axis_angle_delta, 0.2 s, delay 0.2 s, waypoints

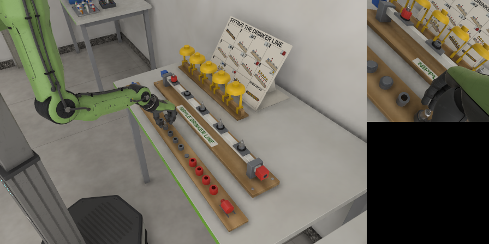R 393 -220 40, 0 0 -100, 99 -14 0, 26, tips 15 27 124, 24 67 125, 6 67 126, -10 40 66. Base. Camera -214 -915 786, 55 54 -63, 66 -75 -7

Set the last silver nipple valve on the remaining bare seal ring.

position: 0.0 0.0 0.0; rotation: 0.01 -0.08 -1.00 0.5; gripper: 1.0; thumb: 0.0 0.8 0.0; index: 0.0 -0.8 0.0; middle: 0.0 -1.0 -0.1; ring: 0.0 0.0 -0.1
base: 0.0 0.0 0.0
